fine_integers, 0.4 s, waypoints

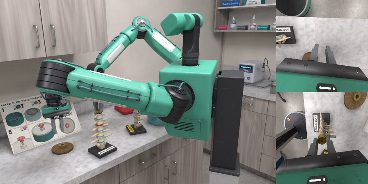R 518 36 248, -1 -1 -100, 97 -23 -1, 25. L 610 249 212, -7 5 -100, 57 82 0, 22. Base. Camera -117 1036 679, 36 -89 -28, -93 -37 -3
51827,3589,24787,24651,19474,-145,2466,60952,24868,21214,-9174,-29185,-396,2215,0,0,0

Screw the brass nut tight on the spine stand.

51854,3540,24799,24642,19480,-167,3866,60952,24837,21216,-9174,-29182,-400,2215,-1,-12,-5
